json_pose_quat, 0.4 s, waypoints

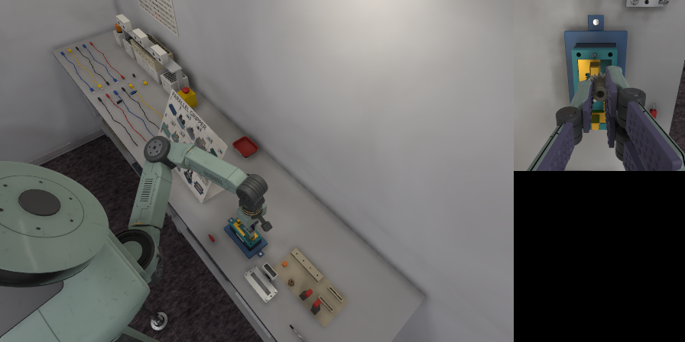R 564 -127 152, 0 -1 -100, -99 12 0, 10. Base. Camera 232 -424 1094, 45 39 -81, 68 -73 3
{"arm": {"position": [0.564, -0.127, 0.152], "rotation": [0.003, 0.665, -0.747, 0.004], "gripper": 0.010}, "base": [0.000, 0.000, 0.000]}

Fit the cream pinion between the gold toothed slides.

{"arm": {"position": [0.575, -0.086, 0.152], "rotation": [0.000, 0.665, -0.747, 0.001], "gripper": 0.000}}
